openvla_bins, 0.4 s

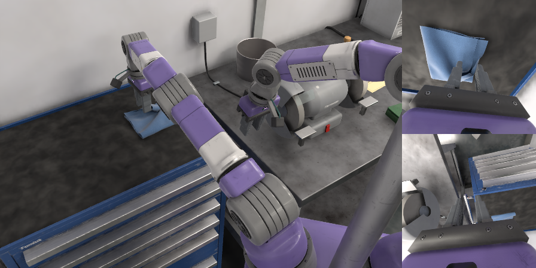R 135 -19 1049, -11 58 81, -85 37 -38, 30. L -189 -96 1269, 0 73 69, -56 -57 60, 32. Camera 1808, 0 -72 -69

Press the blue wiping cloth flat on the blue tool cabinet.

128 128 128 128 128 128 81 127 126 129 128 128 128 88
